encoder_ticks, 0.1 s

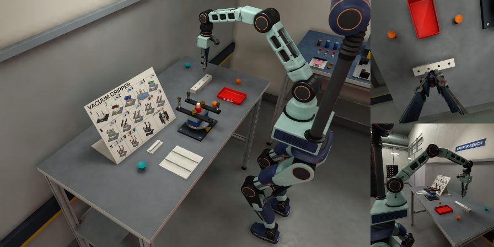R joints 7 40 -3 67 2 72 -11, 627 -97 1004, 1 0 -100, -1 100 0, 14. Torso joints 330. Base. Camera -103 1245 1857, 41 -63 -65, -84 -54 0
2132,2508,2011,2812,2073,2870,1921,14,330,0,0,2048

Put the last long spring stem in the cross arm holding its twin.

2091,2442,2014,2899,2068,2851,1962,0,330,0,0,2048
